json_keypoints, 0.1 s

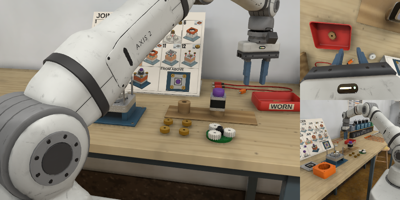R 684 -344 73, 0 0 -100, -31 95 0, 40. Base. Camera -222 -220 334, 91 21 -35, 22 -97 -1
{"arm": {"points": [683.8, -343.1, 193.4, 692.9, -372.2, 73.5, 674.1, -315.0, 73.3]}, "base": [0.0, 0.0, 0.000]}

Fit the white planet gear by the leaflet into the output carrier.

{"arm": {"points": [695.8, -304.9, 194.1, 707.6, -333.0, 74.1, 683.4, -277.8, 74.0]}}
